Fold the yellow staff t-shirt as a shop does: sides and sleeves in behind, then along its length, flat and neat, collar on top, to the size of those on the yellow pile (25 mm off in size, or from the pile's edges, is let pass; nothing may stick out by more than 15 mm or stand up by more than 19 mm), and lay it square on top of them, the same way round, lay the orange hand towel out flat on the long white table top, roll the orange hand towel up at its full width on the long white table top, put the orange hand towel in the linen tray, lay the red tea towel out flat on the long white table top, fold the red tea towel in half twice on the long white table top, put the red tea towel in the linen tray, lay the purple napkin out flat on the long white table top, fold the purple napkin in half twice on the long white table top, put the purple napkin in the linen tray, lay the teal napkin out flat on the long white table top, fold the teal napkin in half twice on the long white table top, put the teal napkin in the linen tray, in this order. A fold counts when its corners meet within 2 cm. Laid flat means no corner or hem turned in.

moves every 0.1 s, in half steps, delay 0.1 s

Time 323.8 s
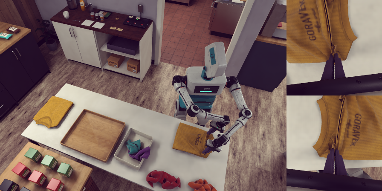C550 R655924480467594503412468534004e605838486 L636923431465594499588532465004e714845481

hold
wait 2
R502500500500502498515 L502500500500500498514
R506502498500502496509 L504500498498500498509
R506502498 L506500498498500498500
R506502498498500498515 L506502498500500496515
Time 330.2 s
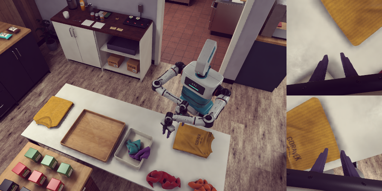C550 R591908498504600491432509573042e529832553 L555906464500599489568491427042e627828455

R506508514492468486500 L546506473492468482500
R506508514492468486500 L546506473494468482500e494494504
R504510514492470486503 L546506473494470482500
R504516510492476490500 L536512479496476486500
R504520506494484492500 L524522490496484492500
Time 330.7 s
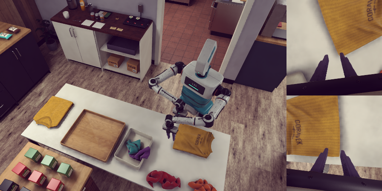C550 R592910502520597486416524548042e523836562 L568908456519597485584476451039e626828455

R506522502496488494500 L518524492496488494504
R506522502496488494503 L518524492496488494500
R506524502496488494495 L518524490498488494500
R504522502496490494500 L516522492498488494500
R502512500 L510514496498494496497
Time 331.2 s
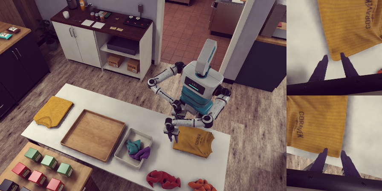C550 R594916503527595485412531536040e522842566 L573914454527595485588469463043e626832456

R500504500500498500500
L500500500500500500500
L500500500500500500507
hold
hold
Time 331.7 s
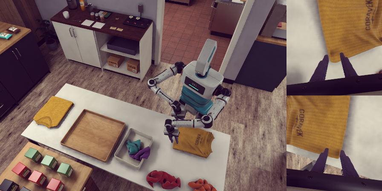C550 R594917503528595485412532535040e522842566 L574916454529595485588468464040e626833456

R502514500500500500504 L504514498
R504530498502500498500 L508530498502498500500
R506536498e508514492 L508538498502498498505
R506534498502500500500 L506536498502500498500
R502528498 L504528498502500500497
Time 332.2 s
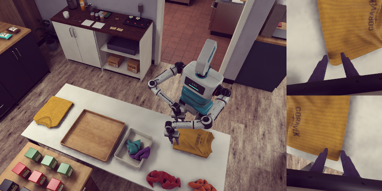C550 R595924502529595486412532535044e524845564 L575923453530595486588467465045e626837457

R502522500 L504520498
R502518500500500500497 L502518498
R500516500 L500518500500500500507
R498510500
R500504500500500500492 L500504500498500500495
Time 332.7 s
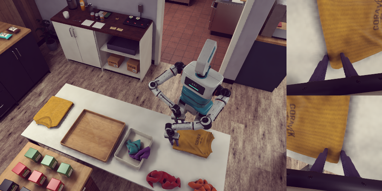C550 R595929502529595486412532535044e525848564 L576928453530595487588468465042e626840458

R502502500498500496504 L502500498498500498496
R504500498498500494497 L504500498498500494492
R504500498498500492500 L506500498498500492500
R506502498496500492492 L506502500498500492490
R506502498496500494490 L504502498498500494495
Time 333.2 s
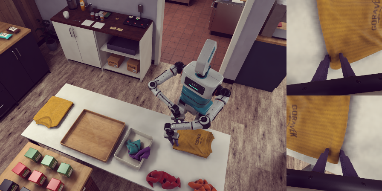C550 R596929502534593484414537534038e524849567 L577928453534593485586463466032e623841460

R506504498498500492500 L504500498496500494494
R504502498498500492497 L504500498496500492500
R502500498496500492500 L502500500498500492497
R504500498496500490497 L502500500498500492500
R504502500496500490500 L502500498496500492497
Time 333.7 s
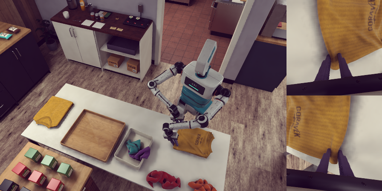C550 R597929501541590482417545533023e523851570 L577927452541590483583456467024e620842463

R504500498496500492497 L504500498496502490500
R504502498496500492492 L504500498496502492494
R502500498 L502500500498500496500
R502500500500500498494 L502500498500500498493
R504498500 L502500498500500500500
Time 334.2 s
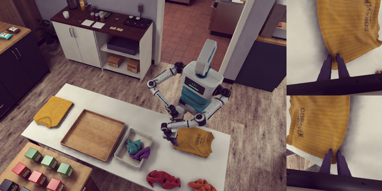C550 R598929501546587479419550532013e522853573 L578927452546587480580450467013e617843467

R502498500500500500495 L502500500500500500493
R502498500 L502498500500500500493
R502500500500500500495 L502500500500500500495
R502500498502500500495 L502502498500500500495
L502502498500500500495
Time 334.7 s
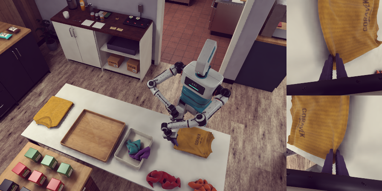C550 R599928501546586480420550532009e522853573 L579927452546587480580450468010e617842466

R500502500500500502500
L502502500
Le500492496
hold
hold
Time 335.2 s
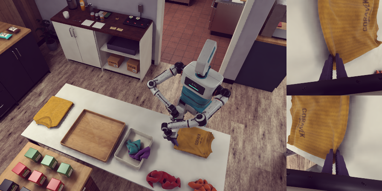C550 R599928501545587479419550532009e522853572 L579927452546587480580450468010e617841466

hold
hold
R502484500502500500500e500484494 L504484498502500500500
R504466498502498500500 L506466498502498500500
R508460496502498500500 L506458496502498500500
R508458498 L506458498
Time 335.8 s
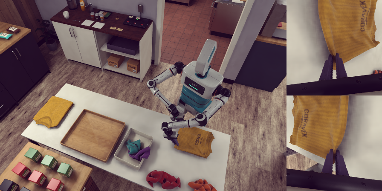C550 R599923501545587481419549532009e522849571 L580922451546587481581450468010e619837463

R506452498502500502500 L506452498504500502500
R506450498504500506500 L506446498504500506500
R508448498504498508500 L506446498504498508500
R508446498504498508500 L506448498504498508500
R506448498504500508500e504456474 L506448498504500508500
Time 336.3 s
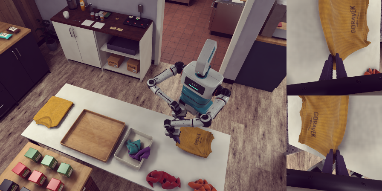C550 R601910500541589483417545532009e522841566 L581908451541590484583455467010e626829456

R504448498504500508500 L504448498504500508500
R502450500504500512500 L502448498504500510500
R500450500506500514500 L500448498504500514500
R500448500506500516500 L500450500506500516500
R498450500506500516500 L498450500508500516500
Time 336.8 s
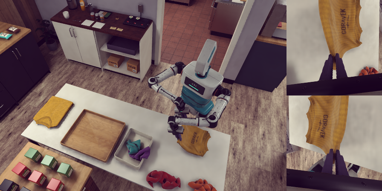C550 R602896500532594487413534534009e525829558 L582894450531594487587466465009e636821449

R498450498506500516500 L498450498506500514500e534470485
R498450498508500516500 L498450500506500514500
R498448500506500516500 L498450500506500516500
R498448500506500516500 L496450498506500516500
R494450500506500516500 L494448500506500514500
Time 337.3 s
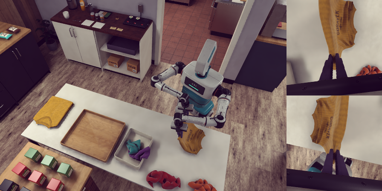C550 R601882500517598493409518536008e531816550 L582880450516598493591482463009e645815445

R492450502506500514500 L490450502506500514500
R488450504506500514500 L488450502506500514500
R488450502506500514500e524452492 L488450502506500514500
R490450502506500514500 L488448502506500514500
R488448502506500516500 L488448502506500514500e516478500
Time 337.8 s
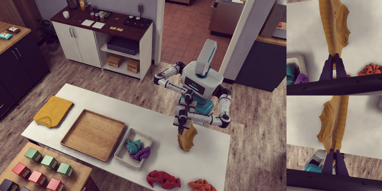C550 R598868500504600499407504537008e537804547 L579866450503600499593497462009e650811444

R488448504504500516500 L490450502506500514500
R488450504504498514500 L490452502504498514500
R484458502504496512500 L490458502504496512500
R480466502504496510500 L488466502504496510500
R480470504504496510500e512466508 L488470502504496510500
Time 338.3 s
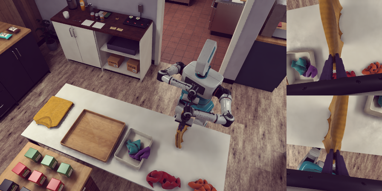C550 R595855501491600503407491535008e543795547 L576853451491600504593510464009e654807444

R480470506504494510500e516454514 L490470504502494510500
R482470506504494510500e516450518 L490468504502494510500
R480470504502496510500e518454518 L490470502502494510500
R478468504502494510500e516464516 L488470500504494510500
R478468504504494510500e516468514 L488470502504496510500
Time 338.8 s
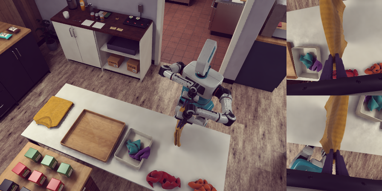C550 R589846502482598505407481530008e547784551 L573845452482598506593519469009e656805444

R480468506504496510500e520462516 L488468502502496510500
R482472506502496510500e522462518 L490470502502494508500
R490482502502496508500e514476512 L494482502
R496494500e506492504
L500500500500500502500
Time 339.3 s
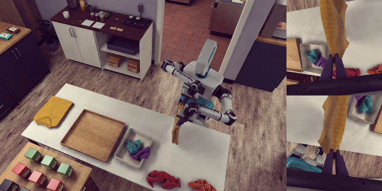C550 R585840504474596507407474526008e551776554 L571839452475597507593526473009e656803445

R500500500500500500500 L500500500
hold
hold
hold
L500502500
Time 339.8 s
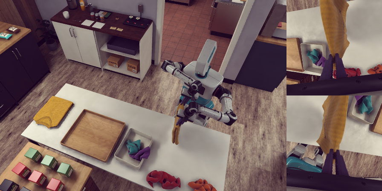C550 R585840504474596507407474526008e551776554 L571839452474596507593527473009e656803444

hold
hold
hold
hold
hold
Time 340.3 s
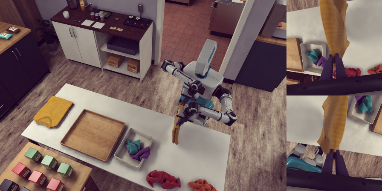C550 R585840504474596507407474526008e551777554 L571839452474596507593527473009e656803444

hold
hold
hold
hold
hold
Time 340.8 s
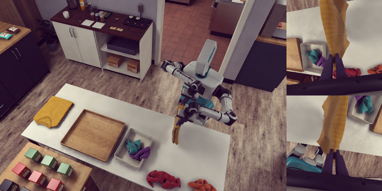C550 R585840504475596507407474526008e551777554 L571839452474596507593527473009e656803444

hold
hold
hold
hold
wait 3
R486498504500492504500 L502500502500492502500
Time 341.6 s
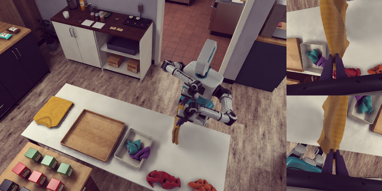C550 R585840504474596507407474526008e551777554 L571839452474596507593527473009e656803444

R472498510500482508500 L504498506500482506500
R468498513500480508500e488486524 L506496510502480510500
R468498513502480508500e495476530 L506496510502480510500
R470498512502480508500e492482526 L506498508502480508500
R468498511500480510500 L504498508500480508500
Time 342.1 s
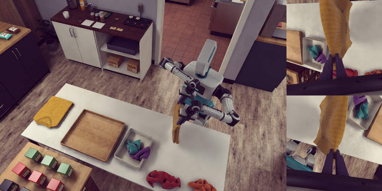C550 R577839507467594502406467508008e548773560 L573838455466594503594534491009e663804443

R468496513500480510500 L504498508500480508500
R470496512502480508500 L504498510502480508500
R470496510502480508500 L506498508502480508500
R470498510500480508500 L506498508500480508500
R470498510498480508500 L506498514500480508500e516490502
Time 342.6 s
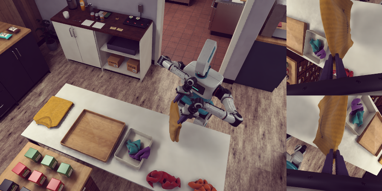C550 R568839510460592495409460490008e542773566 L574838457459591496591541509009e668804442

R470498510498480508500 L508498522498480508500
R470498510498480510500 L510498524498478506500
R470498510498478510500 L508498522498478506500
R472498510498478508500 L508498522498478508500
R472500510498478508500 L508498524498478508500
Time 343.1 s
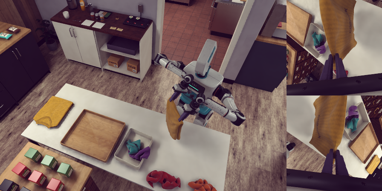C550 R560838513455588485416452473008e536774574 L576838463455588485584548526009e670801443

R472498508498478508500 L510498522498478506500
R472498508498478508500 L510498522498478506500
R472498510498480508500 L508498522498480508500
R472498508496480508500e479508542 L508500522496480508500
R478498504496480506500 L510498520496480506500
